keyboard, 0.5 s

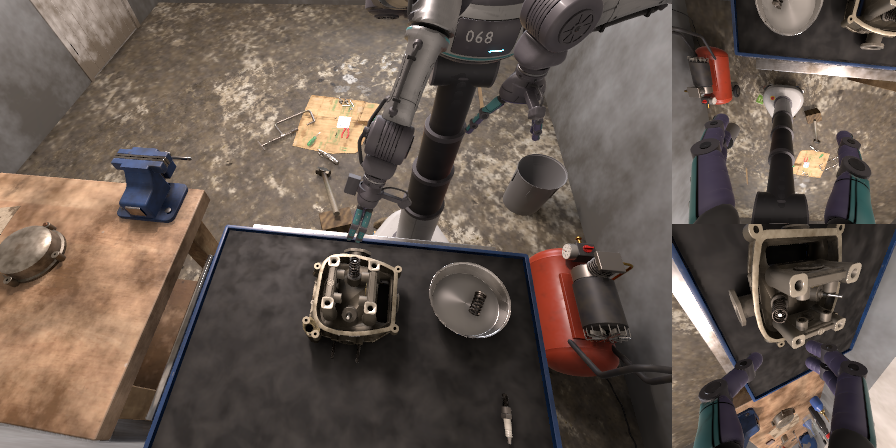R 8 511 306, -31 87 -38, -12 -43 -89, 35, tips 0 -23 96, 8 23 97, -8 23 97. L 242 378 401, 0 100 0, -99 0 14, 83, tips 0 50 96, 8 -49 97, -8 -49 97. Camera 1624, -5 85 53, 100 5 0

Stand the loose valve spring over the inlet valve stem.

esc
